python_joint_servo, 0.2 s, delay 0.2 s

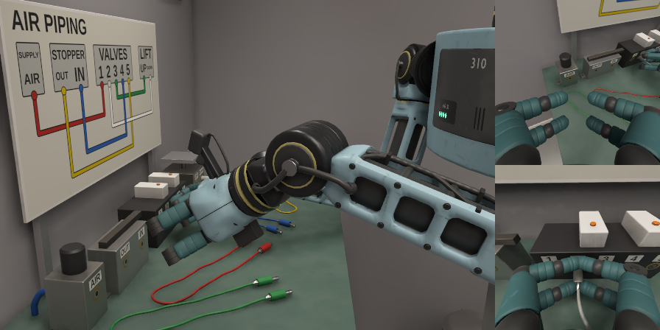R joints 9 -6 -13 98 -38 -50 126, 623 -182 57, 88 -24 -41, -26 -96 0, 0, tips 19 -3 109, 19 6 110, -19 10 109, -19 -9 110. L joints 37 50 -35 106 63 -51 88, 597 173 153, 65 -50 -57, -61 -79 0, 22, tips 19 19 109, 19 -19 109, -19 -19 109, -19 19 109. Torso joints 705. Base. Camera 561 695 380, -11 -96 -25, -99 11 0
right.servo_j([0.161, -0.109, -0.232, 1.703, -0.661, -0.881, 2.194])
right.gripper.move(0.000)
right.move_thumb(0.019, -0.003, 0.109)
right.move_index(0.019, 0.006, 0.110)
right.move_middle(-0.019, 0.010, 0.109)
right.move_ring(-0.019, -0.009, 0.110)
left.servo_j([0.648, 0.871, -0.612, 1.850, 1.108, -0.897, 1.541])
left.gripper.move(0.022)
left.move_thumb(0.019, 0.019, 0.109)
left.move_index(0.019, -0.019, 0.109)
left.move_middle(-0.019, -0.019, 0.109)
left.move_ring(-0.019, 0.019, 0.109)
torso.move(0.705)
base.move(0.000, 0.000, 0.000)

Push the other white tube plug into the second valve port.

right.servo_j([0.135, -0.112, -0.238, 1.735, -0.675, -0.882, 2.194])
right.move_thumb(0.019, 0.009, 0.097)
right.move_index(0.019, -0.014, 0.089)
right.move_middle(-0.019, -0.010, 0.091)
right.move_ring(-0.019, 0.012, 0.090)
left.servo_j([0.645, 0.875, -0.610, 1.857, 1.108, -0.896, 1.544])
left.move_ring(-0.019, 0.020, 0.109)
